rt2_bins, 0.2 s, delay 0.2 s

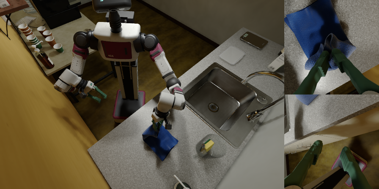R 400 -67 1076, 14 65 -75, 22 -76 -61, 38. L 542 270 1045, 29 -10 -95, 56 -79 25, 4. Camera 786 197 1791, -51 -3 -86, -7 100 1

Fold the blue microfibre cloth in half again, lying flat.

0 128 128 128 128 128 128 158 111 113 110 102 153 129 255
